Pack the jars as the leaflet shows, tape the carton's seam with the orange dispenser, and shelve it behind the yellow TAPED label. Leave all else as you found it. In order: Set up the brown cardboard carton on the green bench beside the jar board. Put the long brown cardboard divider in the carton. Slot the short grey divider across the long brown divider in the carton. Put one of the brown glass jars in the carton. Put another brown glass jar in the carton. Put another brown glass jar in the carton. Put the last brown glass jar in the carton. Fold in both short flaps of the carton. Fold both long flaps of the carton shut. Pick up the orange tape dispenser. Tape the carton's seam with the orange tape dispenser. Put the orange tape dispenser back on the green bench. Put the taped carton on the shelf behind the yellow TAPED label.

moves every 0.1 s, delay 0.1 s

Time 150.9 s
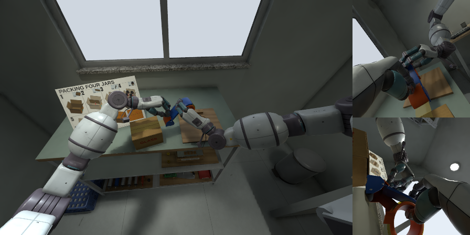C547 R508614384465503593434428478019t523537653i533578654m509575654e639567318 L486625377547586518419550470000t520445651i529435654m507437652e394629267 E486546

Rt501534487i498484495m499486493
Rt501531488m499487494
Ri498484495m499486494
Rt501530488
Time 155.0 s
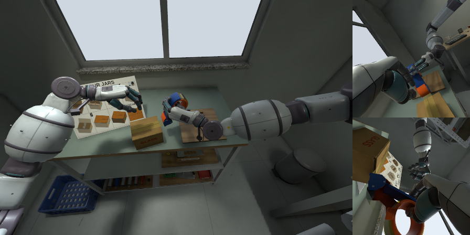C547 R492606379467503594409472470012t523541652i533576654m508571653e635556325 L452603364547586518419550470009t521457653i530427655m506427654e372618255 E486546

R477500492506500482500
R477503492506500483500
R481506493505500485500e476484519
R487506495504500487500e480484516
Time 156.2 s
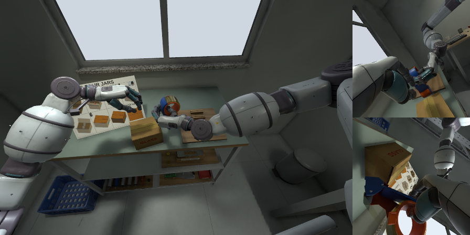C547 R482611375468502595406507468011t521542652i533575654m508573653e625550333 L452602364547586518419550470009t521457653i530427655m506427654e372618255 E486546

hold
hold
R505485502
R510470503
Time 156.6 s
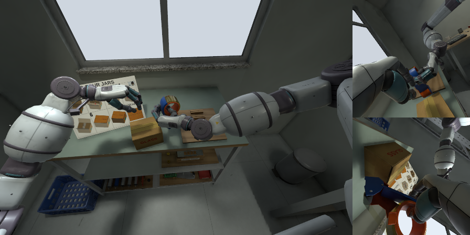C547 R483611375468503595406507468011t521542652i533575654m508573653e626549332 L452602364547586518419550470009t521457653i530427655m506427654e372618255 E486546

R513458504e519474485
R514458505e518472485
R515465510497503500500
R517479514492506501500
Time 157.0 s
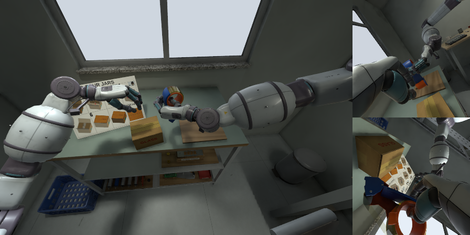C547 R488595377468503595405507468011t521542652i533575654m508573653e634539326 L452602364547586518419550470009t521457653i530427655m506427654e372618255 E486546

R515489516488509503500t499528489m500485492
R514496516484512504500
R514502517482514504500e495483502
R514504518481515505500e494483503
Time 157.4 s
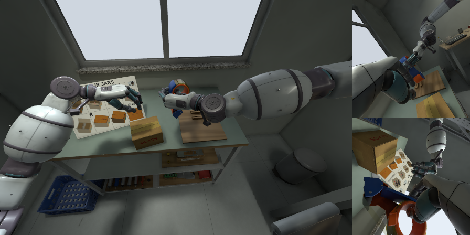C547 R496592385484524596401496484011t521542652i533574654m510573653e635533324 L452602364547586518419550470009t521457653i530427655m506427654e372618255 E486546

R515505519481515505500e494484502
R516506520481515504500e495484502
R517505520482515504500e496488502
R517508519483516505500e498499502
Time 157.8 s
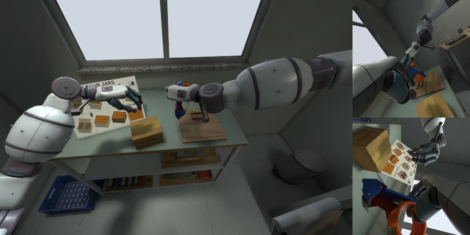C547 R502596393499546589401489505012t520541652i533574654m510573653e633528326 L452603365547586518419550470009t521457653i530427655m506427654e372618255 E486546

R517506520485518506500
R516504520486519506500
R517509519486519505500
R516507519487519505500
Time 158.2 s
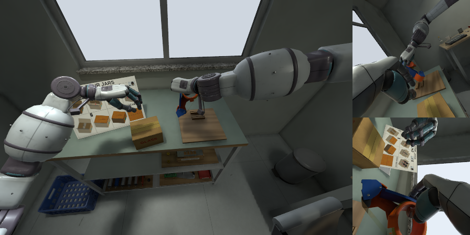C547 R510601401516565574407485533012t520541652i533574654m510573653e631528327 L452603364547587518419550470009t521457653i530427655m506427654e372618255 E486546

R516506518487519505500
R516508518487519505500t501529489e489493508
R517508518489520505500e489495508
R517507517491522506500e489498508
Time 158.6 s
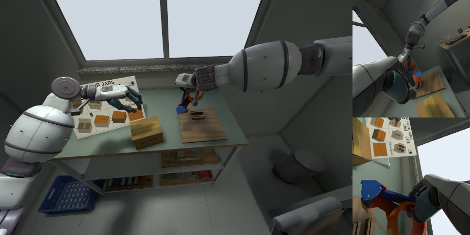C547 R518604407528579554421487560012t520541652i533574654m510573653e627526330 L452603364547587518419550470009t521457653i530427655m506427654e372618255 E486546

R517507517492522506500e489500508
R516509517492522505500e488502509
R516509517493522505500e488503509
R517507517493522506500e489501508
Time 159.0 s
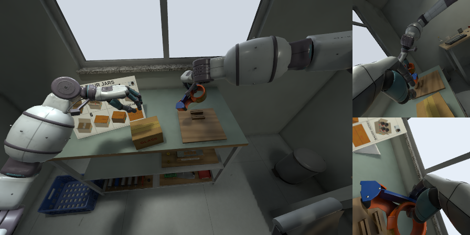C547 R526609415535588531449490585012t520541653i533573654m510573652e622527333 L452603364547586518419550470009t521457653i530427655m506427654e372618255 E486546

R517509516494522506500e489503508
R516506516496523505500e489504508
R516504517498523505500e488504508
R516510515498523505500t502530488e488506509
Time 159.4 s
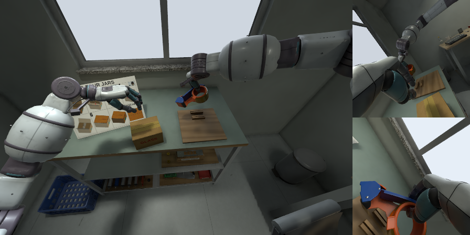C547 R533613421535593513480494598012t520541653i533573653m510573652e618529337 L452603364547587518419550470009t521457653i530427655m506427654e372618255 E486546

R516508515498523505500e488506508
R516505515498523505500e488505508
R515505514499523504500e488505508
R515508513500523504500e487508508
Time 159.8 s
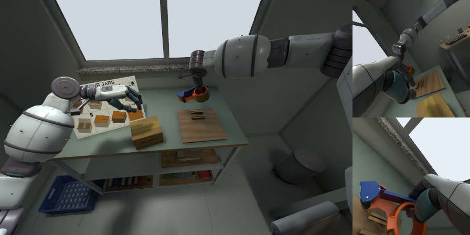C547 R539616426530595500511496599012t520541653i533573653m510573652e613531340 L452603364547586518419550470009t521457653i530427655m506427654e372618255 E486546

R515504514502524504500e488507507
R515503514502524504500e488505507
R515510511501523504500t503530488e488509508
R514506513502523504500e489508506
